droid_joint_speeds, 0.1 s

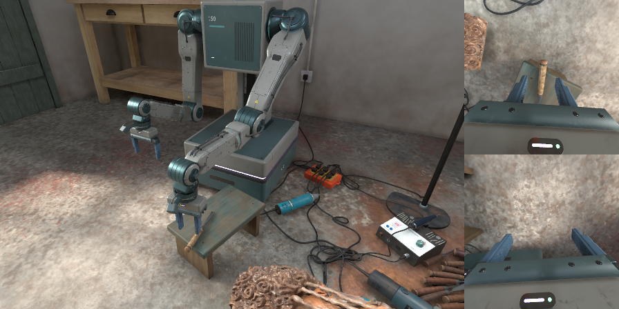R joints 6 0 109 0 -115 0, 469 -240 299, 0 0 -100, 0 -100 0, 110. L joints 40 -8 51 -7 -89 12, 711 148 251, 3 1 -100, 13 -99 0, 50. Torso joints 278. Camera 1215 580 895, -76 -41 -50, -47 88 -1

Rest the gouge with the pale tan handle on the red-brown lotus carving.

[0.01, 0.00, 0.01, 0.00, -0.02, 0.00, 0.00, 0.00, 0.00, 0.01, 0.00, -0.01, 0.00, 0.54, -0.006]
